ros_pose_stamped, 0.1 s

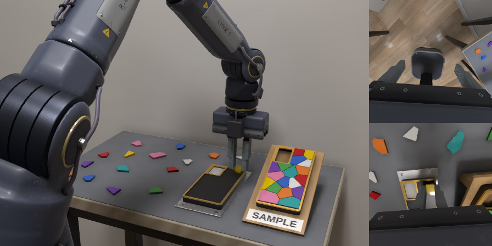R 273 -616 38, 0 0 -100, -72 -69 0, 17. L 446 -7 251, 0 0 -100, 0 -100 0, 110. Base. Camera -485 -191 437, 88 -35 -33, -37 -93 0
right_pose: {position: {x: 0.2728, y: -0.6162, z: 0.0385}, orientation: {x: -0.920, y: 0.392, z: -0.001, w: 0.000}}
right_gripper: {position: 0.0173}
left_pose: {position: {x: 0.4458, y: -0.0073, z: 0.2507}, orientation: {x: -1.000, y: 0.000, z: 0.001, w: 0.001}}
left_gripper: {position: 0.1100}
base: {forward: 0.0000, left: 0.0000, turn_left: 0.000}

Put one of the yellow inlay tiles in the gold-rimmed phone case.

right_pose: {position: {x: 0.2742, y: -0.6178, z: 0.0374}, orientation: {x: -0.921, y: 0.390, z: -0.001, w: 0.001}}
right_gripper: {position: 0.0117}
left_pose: {position: {x: 0.4457, y: -0.0074, z: 0.2507}, orientation: {x: -1.000, y: 0.000, z: 0.000, w: 0.000}}
